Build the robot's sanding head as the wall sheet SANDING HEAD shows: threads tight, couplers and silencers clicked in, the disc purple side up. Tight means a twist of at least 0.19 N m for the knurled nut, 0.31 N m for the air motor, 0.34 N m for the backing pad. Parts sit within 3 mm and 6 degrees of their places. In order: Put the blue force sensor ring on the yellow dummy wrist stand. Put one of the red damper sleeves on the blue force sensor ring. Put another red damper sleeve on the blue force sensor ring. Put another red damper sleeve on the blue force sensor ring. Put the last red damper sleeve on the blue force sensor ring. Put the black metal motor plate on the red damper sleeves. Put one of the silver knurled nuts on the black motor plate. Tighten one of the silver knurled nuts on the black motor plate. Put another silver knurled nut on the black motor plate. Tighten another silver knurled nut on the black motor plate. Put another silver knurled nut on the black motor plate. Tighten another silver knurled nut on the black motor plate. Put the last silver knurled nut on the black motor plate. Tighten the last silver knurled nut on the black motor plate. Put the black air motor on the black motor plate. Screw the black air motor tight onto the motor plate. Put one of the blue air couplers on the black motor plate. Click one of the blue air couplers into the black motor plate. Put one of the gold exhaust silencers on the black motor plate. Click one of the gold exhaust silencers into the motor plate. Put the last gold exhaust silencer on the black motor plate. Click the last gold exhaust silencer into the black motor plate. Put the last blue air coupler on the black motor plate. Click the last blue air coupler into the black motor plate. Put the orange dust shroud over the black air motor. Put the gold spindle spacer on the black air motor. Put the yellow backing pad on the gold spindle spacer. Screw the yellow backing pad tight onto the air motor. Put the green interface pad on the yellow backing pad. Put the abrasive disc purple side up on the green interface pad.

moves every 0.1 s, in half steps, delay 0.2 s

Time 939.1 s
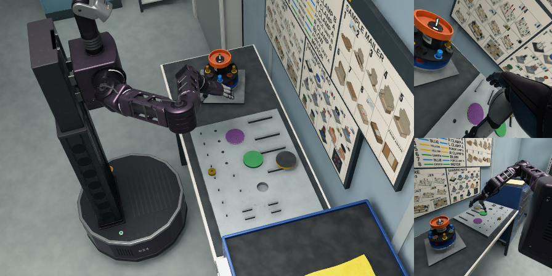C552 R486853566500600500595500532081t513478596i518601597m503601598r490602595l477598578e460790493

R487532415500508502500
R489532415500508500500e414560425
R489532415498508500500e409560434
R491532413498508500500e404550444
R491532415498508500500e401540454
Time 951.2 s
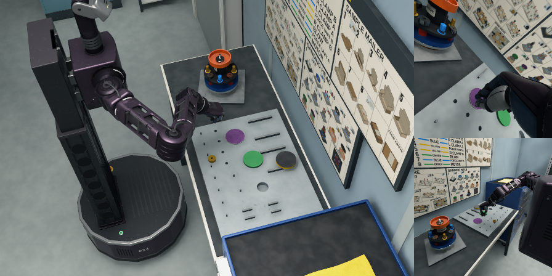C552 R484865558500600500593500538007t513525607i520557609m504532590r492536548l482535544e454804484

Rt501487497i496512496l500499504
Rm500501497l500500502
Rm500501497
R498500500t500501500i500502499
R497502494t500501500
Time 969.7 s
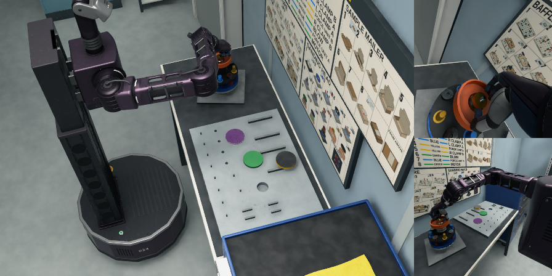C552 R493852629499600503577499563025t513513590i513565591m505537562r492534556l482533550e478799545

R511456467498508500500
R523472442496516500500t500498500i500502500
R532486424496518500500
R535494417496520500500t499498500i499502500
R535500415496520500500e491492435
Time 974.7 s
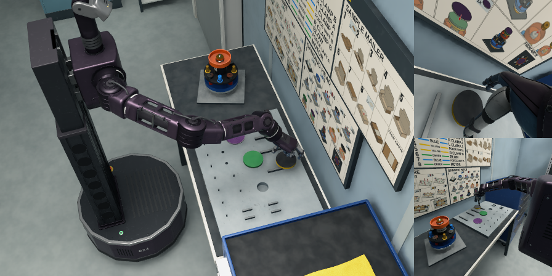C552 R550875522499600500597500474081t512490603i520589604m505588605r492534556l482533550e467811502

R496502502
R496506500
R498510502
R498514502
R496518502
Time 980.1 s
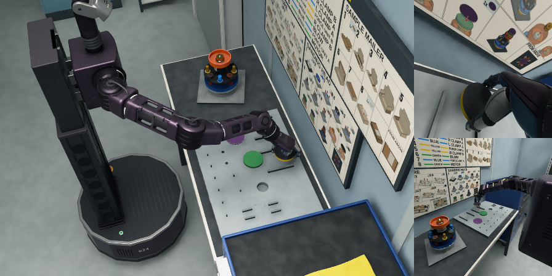C552 R548875525499600500597500477070t513497604i520580605m505579605r491534548l482534544e467811500

R477458540500486500500
R474464544500484500500
R472470546500482500500
R472472548500482500500
R472474550500482502500
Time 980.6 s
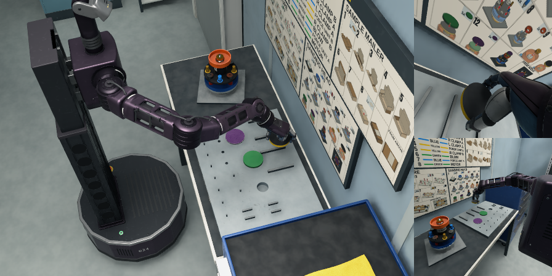C552 R543865533500600500599500488070t513497604i520580605m505579605r491534548l482534544e465807497

R472474552502482502500
R472474552502480500500
R472474548500480500500
R472474548500482500500
R472476548500482500500e503484506
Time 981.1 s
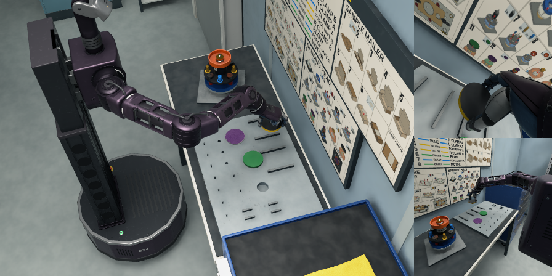C552 R536858547500600500600500507069t512498604i520580605m505578605r491534548l482534544e465804497

R472476550500482500500
R472474550500482500500
R472474550500482500500
R472474548500482500500
R472474550500482500500
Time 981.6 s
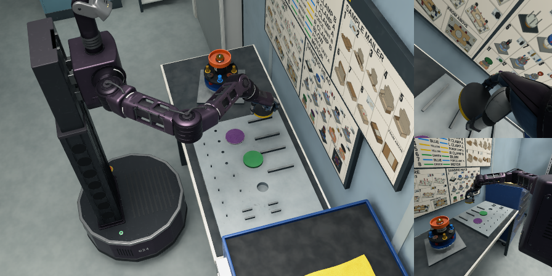C552 R529852559500600500597500522069t512498604i520580605m505578605r491534548l482534544e466800500

R474472550500482500500
R474474550500480500500
R472474550500480502500
R472474550500482502500
R472474550502482500500
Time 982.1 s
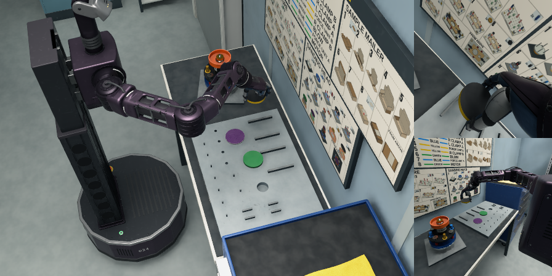C552 R523846572500600500592500538069t512498604i520580605m505578605r491534548l482534544e469798504

R472476550502482500500
R470480550500480500500
R470486552500478500500
R468490552500476500500e508488523
R468494552500476500500
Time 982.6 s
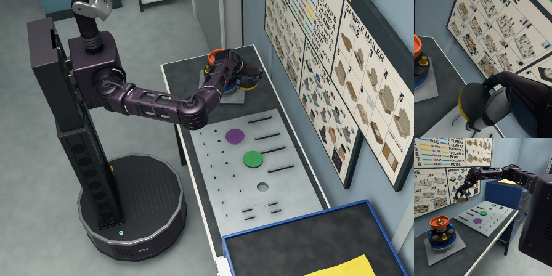C552 R516840584500600500585501553069t512498604i520580605m505578605r491534548l482534544e471795510

R466494549500476500500
R466494551500476500500
R468494552500476500500
R470494552502476500500
R468494552502476500500
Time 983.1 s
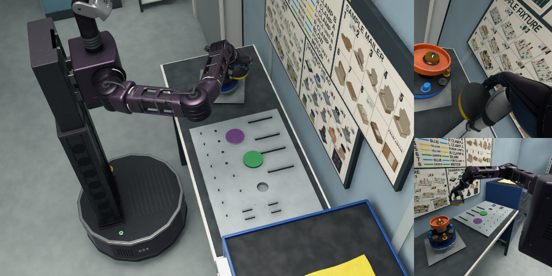C552 R509839597500600500572501570069t512498604i520580605m505578605r491534548l482534544e474794517

R468494552500478500500
R466494553500476500500
R468494554500476500500
R468496552500476500500
R468496552500476500500
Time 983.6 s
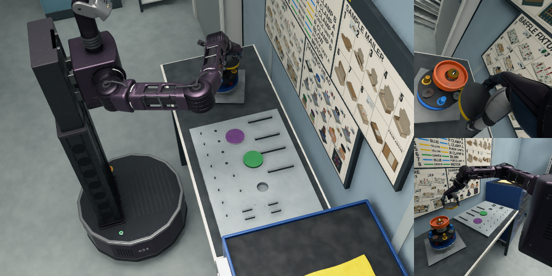C552 R501838610499600500555500583069t512498604i520580605m505578605r491534548l482534544e476794526

R472500552502480498500
R476502554502482498500
R478504550500484500500
R482506545500486500500
R487508533500490500500e502500530
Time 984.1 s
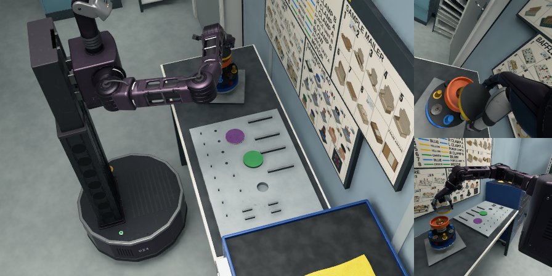C552 R495838622500600500540500592069t512498604i520580605m505578605r491534548l482534544e478794534

R490510521
R493508509502498500500
R496508504
R498504502
hold
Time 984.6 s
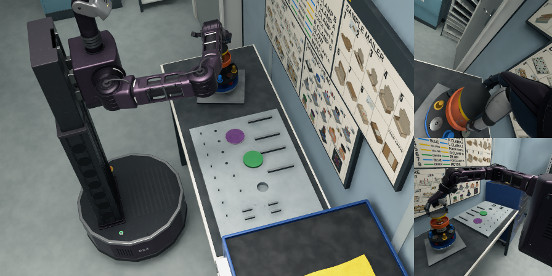C552 R492840630499600500533500594069t512498604i520580605m505578605r491534548l482534544e478796541

hold
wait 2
R500500500
R502500500502500502500
R502500500504500504500
R500500500
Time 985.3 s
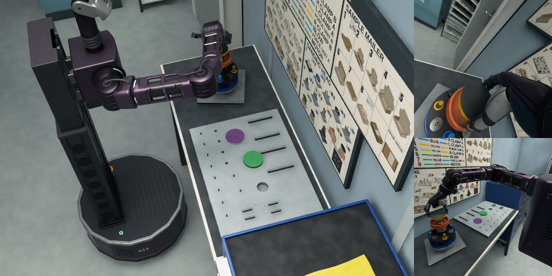C552 R493841630499600501533499594069t512498604i520580605m505578605r491534548l482534544e478796540

R500500500502500502500
hold
R498500502
hold
hold
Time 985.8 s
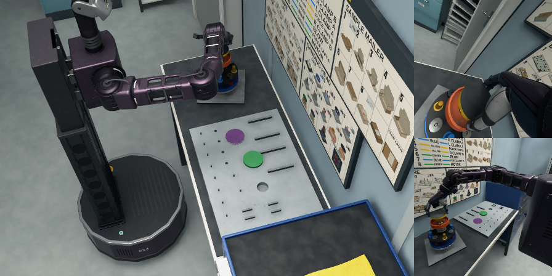C552 R493841630497600503533498594069t512498604i520580605m505578605r491534548l482534544e478797540

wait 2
R496500500
R496502500
hold
R496502500
R496504502
R498504502
R498504502
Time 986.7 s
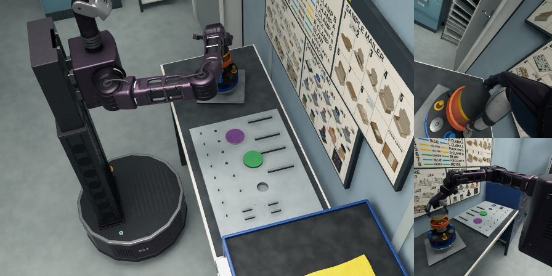C552 R493842629497600503533498594069t512498604i520580605m505578605r491534548l482534544e478798539

R498506502
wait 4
R498504502
R498502502
hold
hold
hold
R500504502
hold
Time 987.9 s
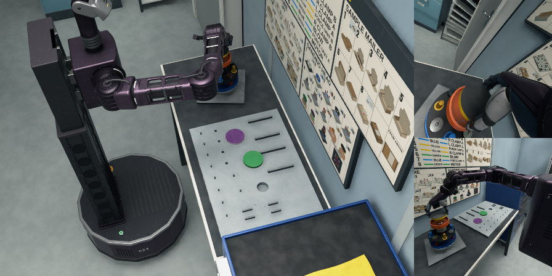C552 R493842630497600503533498594069t512497604i520580605m505578605r491534548l482534544e478798540

hold
R498504502
hold
hold
R496502504498500496500
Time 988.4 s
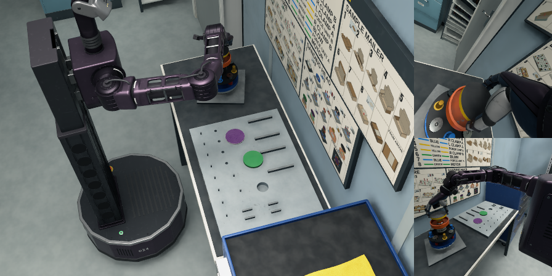C552 R493842630497600503533498594069t512497604i520580605m505578605r491534548l482534544e478798540

R496500504497500492500
R496500502497506494500
R496502502498514498500
R498502502500522500500
R498502502500528500500
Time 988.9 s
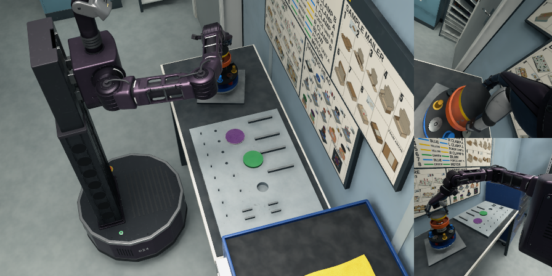C552 R493842630500600502537498593069t512497604i520580605m505578605r491534548l482534544e478796540

R498502500500532498500
R496502500500534498500
R496500502500534500500
R496498502500534500500
R498498500500532500500
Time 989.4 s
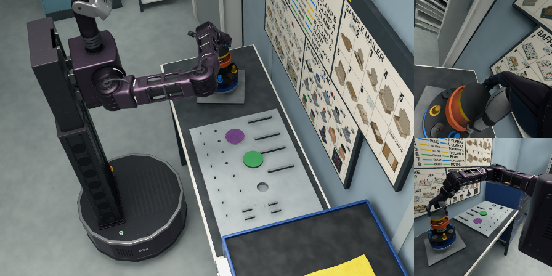C552 R493843629501600502561498579069t512497604i520580605m505578605r491534548l482534544e478795542

R496498500500530500500
R496498502500528500500
R496498502498524500500
hold
hold
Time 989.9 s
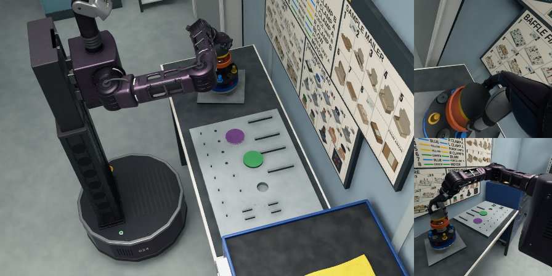C552 R493843629501600501579498561069t512497604i520580605m505578605r491534548l482534544e478793546

Rt502512501i500492501m499495500r500501499l500501499
hold
hold
R498500500504506502500
R498500498508512505500e501500492
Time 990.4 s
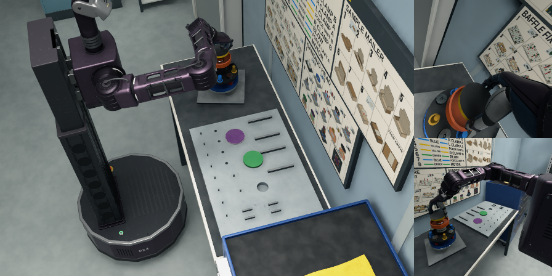C552 R493843629501600501580499560069t513498604i520580605m504578605r492535547l482535543e478793547

R498500498506518502500e498486500
R496500498502524500500t500511501r500501500e493472513
R496500500500530500500e490464523
R496500502500532500500e488464529
R496500502500534500500e487464533
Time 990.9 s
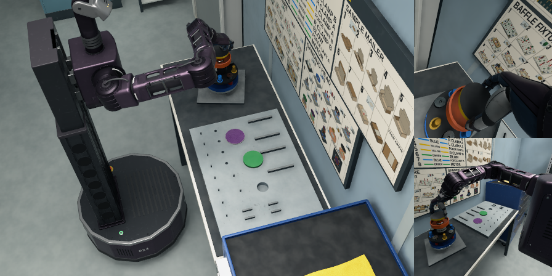C552 R493843628500600505589498545069t513498604i520580605m504578605r492536547l482535543e477789549

R496502502500534500500e485464535
R496500502500534500500e483464537
R496500500498532500500e481468539
R496500500498530500500t499511501m501495500e481470537
R496498502500528498500e481472535
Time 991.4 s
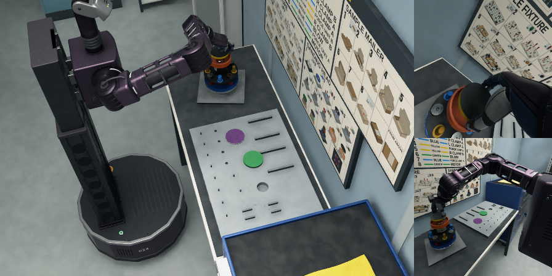C552 R492844628501600505599498517069t512498604i520579605m504578605r492536547l482535543e473780557

R496498502500518498500e486482523
Rt502511502e493492509
R498498500
Rt504511501
hold
